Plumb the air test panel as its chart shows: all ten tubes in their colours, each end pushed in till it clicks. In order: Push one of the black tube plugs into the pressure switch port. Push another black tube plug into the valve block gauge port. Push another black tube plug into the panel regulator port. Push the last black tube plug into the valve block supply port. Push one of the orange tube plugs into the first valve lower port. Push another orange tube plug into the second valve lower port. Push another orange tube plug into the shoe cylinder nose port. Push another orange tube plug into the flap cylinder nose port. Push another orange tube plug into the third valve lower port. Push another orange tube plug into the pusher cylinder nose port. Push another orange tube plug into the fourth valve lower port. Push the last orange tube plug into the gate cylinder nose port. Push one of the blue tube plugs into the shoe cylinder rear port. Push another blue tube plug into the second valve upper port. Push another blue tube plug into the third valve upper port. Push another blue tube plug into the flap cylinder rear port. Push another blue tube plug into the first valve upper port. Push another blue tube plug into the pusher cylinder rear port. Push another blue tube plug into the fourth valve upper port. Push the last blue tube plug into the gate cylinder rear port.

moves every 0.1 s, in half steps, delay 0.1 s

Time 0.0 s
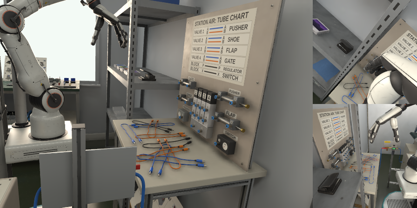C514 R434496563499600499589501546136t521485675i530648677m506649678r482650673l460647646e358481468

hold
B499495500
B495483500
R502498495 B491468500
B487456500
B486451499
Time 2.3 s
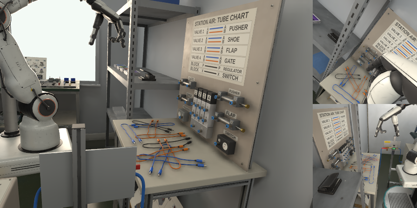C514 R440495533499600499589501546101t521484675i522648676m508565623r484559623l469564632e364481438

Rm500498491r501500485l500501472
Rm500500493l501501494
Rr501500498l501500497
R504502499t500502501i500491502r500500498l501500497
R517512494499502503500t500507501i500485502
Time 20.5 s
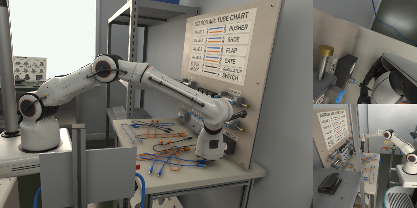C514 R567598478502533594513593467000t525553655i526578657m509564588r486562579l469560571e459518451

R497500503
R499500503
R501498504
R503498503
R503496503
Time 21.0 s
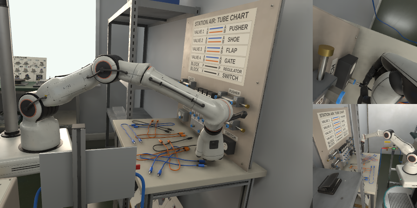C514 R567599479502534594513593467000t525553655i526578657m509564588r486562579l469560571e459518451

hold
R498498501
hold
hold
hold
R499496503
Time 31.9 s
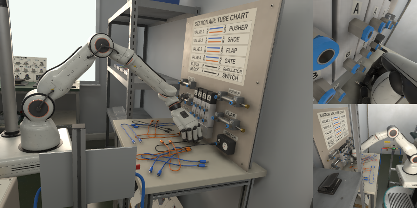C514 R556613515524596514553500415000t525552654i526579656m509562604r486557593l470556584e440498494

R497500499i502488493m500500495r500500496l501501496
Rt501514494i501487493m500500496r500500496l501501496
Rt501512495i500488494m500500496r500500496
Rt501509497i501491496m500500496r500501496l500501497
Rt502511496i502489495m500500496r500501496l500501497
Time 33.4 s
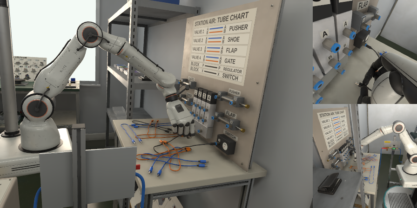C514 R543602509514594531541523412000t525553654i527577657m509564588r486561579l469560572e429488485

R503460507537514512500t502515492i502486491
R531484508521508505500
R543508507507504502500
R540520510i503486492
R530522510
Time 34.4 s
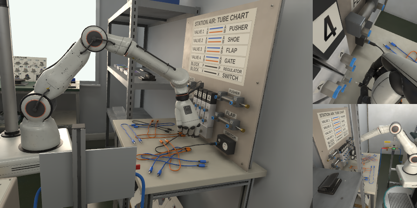C514 R551600513511585552528548417000t525553654i527577657m509564588r486561579l469560572e437492482

Ri501494497
hold
R500498500t502508496i501493496
R504498500498502501500
R507498502499502503500t502509496
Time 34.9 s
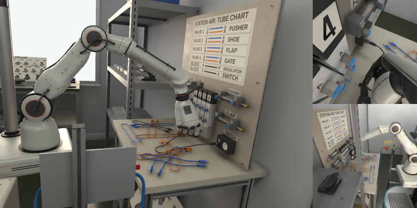C514 R551600513511585552528548417000t525552654i526577657m509564588r485561579l469560572e437492482

R508500503500502504500
R508498503498500505500
R503498501499500503500
hold
hold
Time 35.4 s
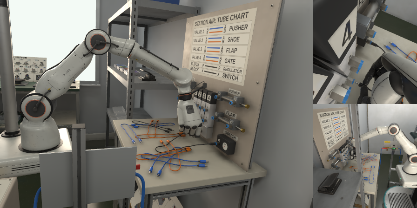C514 R553600514509586551525547416000t525552654i526577657m509564588r485561579l469560572e440495483

hold
R501498502
R503496503
R503496503
R503498503
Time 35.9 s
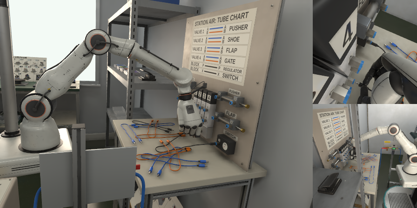C514 R554600514509586551525548416000t525552654i526577657m509564588r485561579l469560572e440495483

R503500501
R503498501
R502498499
hold
hold
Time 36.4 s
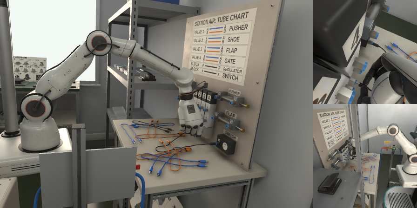C514 R555600514509586551525548416000t525552654i526578657m509564588r485561579l469560572e441496484

Ri502492495
Ri502492496
R500498500t502511495i502491495
R501496502t503513494i502489494
Rt503514493i502487493
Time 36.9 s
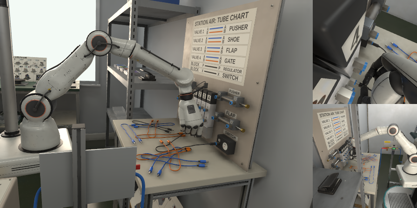C514 R555600514509586551525548416000t525553654i527578657m509564588r485561579l469560572e441496484

R503498501t503516492i502485491
R503498503t503518491i503483490
R504498505t504519490
R507496506
R509496507
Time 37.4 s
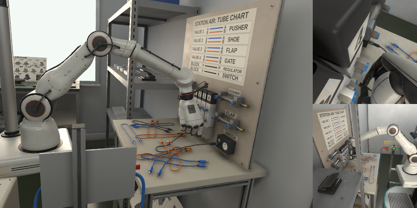C514 R556600515509586551525548416000t525553654i526578657m509564588r485561579l469560572e442497484

R511496506
R514496508
R516496509
R516496509
hold
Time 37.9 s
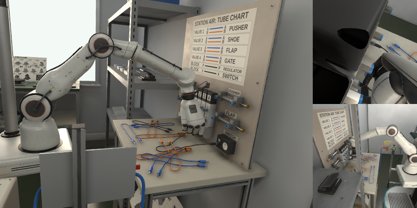C514 R558600515509586551524548416000t524554654i526578657m509564588r485561579l469560572e444498484

Rt503517491i504482489
hold
hold
R504496505
R499496503
R494496502
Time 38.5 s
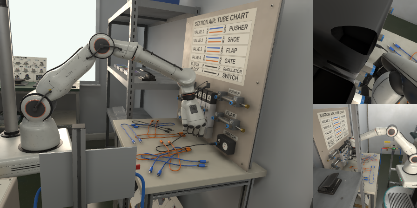C514 R558600515509585551525548416000t523554654i526578657m509564588r485561579l469560572e443498484

R491496499
hold
hold
hold
hold
Rt501509496i502490495
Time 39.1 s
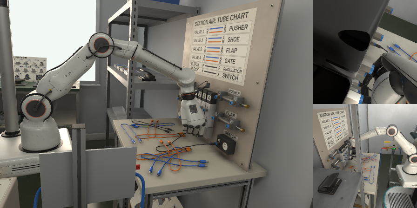C514 R558599515509586551525548416000t524553654i526578657m509564588r485561579l469560572e443498484

R496496501t499500500i500499500
Rt500499500i500501500
R498498501t500498500i500502500
R499500503t500497499i500502499
Rt500497500i500502500
R494494496t501492500i499509499m500498506r500498505l501498504
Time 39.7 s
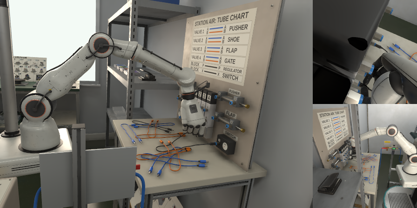C514 R558599516509586551525548416001t524551654i526581657m509564588r485561579l469560572e443498484

R488486490t500494500i498511499m500497510l500498504
R480476482497500497500t500496500i499507499m500497511r500497509l501497508
R476466483493502494500i500501500m499500509r500499506l501499505
R483458506485502489500m499501506r500500505l501500504
R486458535476504483500m500500503r500500503l501500502
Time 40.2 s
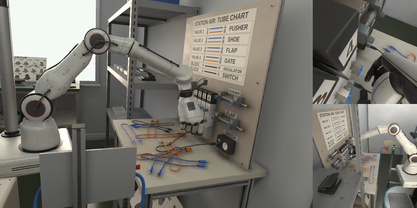C514 R555595513511586549526545415010t524544654i525591656m509561601r485558588l469556580e438493483

R467476560474506488500i500499500m500500502r500500503l500500502
R442496573477506496500r500500503l500500502
R430512576480506497500i500499500m500501501r500499502l501500502
R430522574479506495500t500496500i499503500r500499502
R437530577478506493500t500495500i499504500l501499501
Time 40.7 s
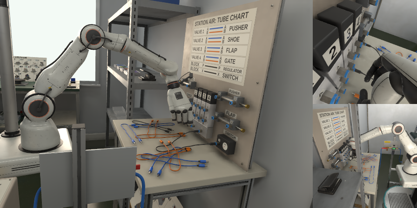C514 R542591528522593528525522406011t524544654i525590656m509561605r486557593l470556584e429490495

R443536582479506489500
R443538582482506486500
R444540577484506485500
R461544555489504489500
R482546532493502494500
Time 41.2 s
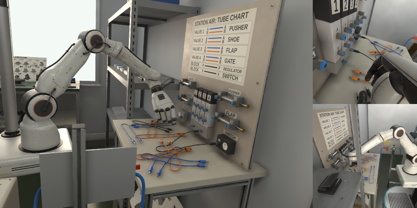C514 R528601548535593509521502402018t524539654i524594656m509562605r486557594l470555584e427497510

R497538514
R500526506500500500500
R500512500502500499500
hold
hold
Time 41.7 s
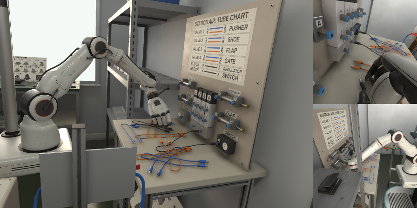C514 R527609551537593507520499402018t524539654i524594656m509562605r486557594l470555584e429501514

hold
hold
R500498496t501505500i501495500
R502500495500504500500t501507499i501496499m500500499r500500499l500500499
R503502492500506500500t500504500i500498500m500500501r501500500l500500501
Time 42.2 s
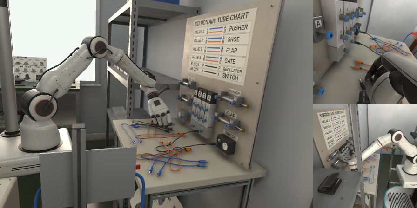C514 R527609551537593507519500402014t524542654i525591657m509562605r486557594l470555584e429500514

R505504492500506500500t500501499i500498499m500500501r500500499l501500500
R506502493502504499500t500505498i501493497m500500497r500501497l501501497
R504504494500504500500t500497500i500499500m500501500r499500500l501500500
R502504493500504500500t500502499i500496499m500500499r500500499l500500499
R500506496t500498502i500502502m500500502r500500502l500499502
